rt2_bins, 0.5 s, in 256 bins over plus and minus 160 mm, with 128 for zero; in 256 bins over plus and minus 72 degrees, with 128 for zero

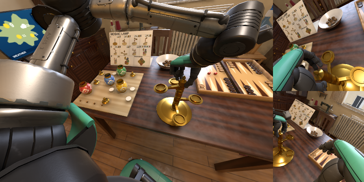R 512 -229 346, -10 37 -92, 73 66 19, 96, tips 15 -12 123, 21 106 124, 4 106 125, -13 107 122, -28 104 102. L 477 82 221, 0 -1 -100, -69 -73 1, 36, tips 15 -21 124, 24 -72 125, 6 -72 125, -10 -40 66, -21 -39 59. Base. Head 35 37. Camera 153 50 476, 52 46 -72, 57 -81 -11

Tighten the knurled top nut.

0 128 128 128 128 128 128 0 128 128 128 128 128 128 128 128 128 128 128 128 128 128 128 128 128 128 129 127 219 160 128 128 128 128 128 128 128 128 128 128 128 128 128 128 128 128 128 128 128 128
